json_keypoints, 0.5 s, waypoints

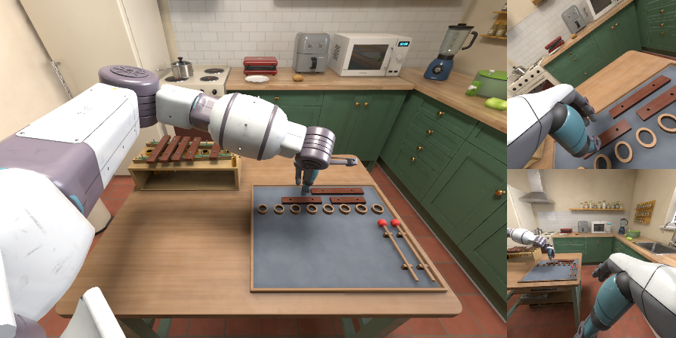R 402 -552 1152, -8 55 -83, 92 35 15, 119, tips 21 -13 152, 30 130 154, 6 130 155. L 729 266 883, -1 -1 -100, -79 -62 1, 31, tips 21 -32 154, 34 -84 155, 9 -84 155. Base. Head 40 38. Camera 213 55 1369, 60 51 -61, 65 -76 0
{"right": {"points": [410.8, -618.1, 1251.3, 337.7, -576.5, 1141.1, 465.9, -527.2, 1162.3], "thumb": [21.3, -13.5, 151.9], "index": [29.9, 129.6, 153.6], "middle": [5.8, 130.3, 154.5]}, "left": {"points": [729.4, 267.2, 1003.3, 708.5, 250.6, 883.5, 748.7, 282.2, 883.0], "thumb": [21.2, -32.4, 153.5], "index": [33.8, -83.7, 154.8], "middle": [9.3, -84.2, 154.5]}, "base": [0.0, 0.0, 0.000], "head": [0.706, 0.661]}

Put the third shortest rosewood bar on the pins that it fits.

{"right": {"points": [410.1, -617.3, 1251.8, 337.0, -575.7, 1141.4, 465.2, -526.4, 1162.7], "thumb": [21.3, -13.4, 152.0], "index": [30.0, 129.5, 153.6], "middle": [5.7, 130.2, 154.5]}, "left": {"points": [727.3, 259.7, 946.2, 707.4, 242.8, 826.3, 746.1, 276.2, 826.1], "thumb": [21.1, -32.5, 153.5], "index": [33.8, -83.4, 154.8], "middle": [9.3, -84.3, 154.6]}, "base": [0.1, -0.1, 0.000]}
